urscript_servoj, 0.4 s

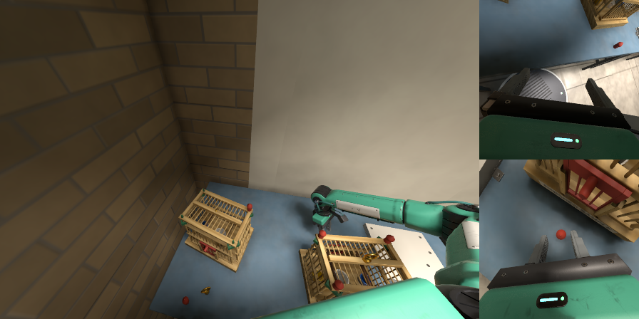R joints 47 63 -83 93 -110 84 5, 419 -481 58, -35 -20 -91, -48 88 -1, 44. L joints -45 31 -43 132 4 -36 3, 114 14 88, 30 -66 -69, -70 -64 32, 110. Torso joints 770. Base. Head -10 40. Camera 136 -17 811, 75 -13 -65, -17 -98 0
servoj([0.8271, 1.1082, -1.4465, 1.6157, -1.9281, 1.4684, 0.0851]) # right
rq_move(153) # right
servoj([-0.7817, 0.5346, -0.7557, 2.2960, 0.0740, -0.6269, 0.0443]) # left
rq_move(0) # left
set_torso([0.770])
set_base([0.000, 0.000, 0.0000])
set_head([-0.1756, 0.6999])

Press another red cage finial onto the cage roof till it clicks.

servoj([0.8142, 1.0974, -1.4502, 1.6014, -1.9359, 1.4527, 0.0866]) # right
set_base([0.000, 0.000, 0.0005])
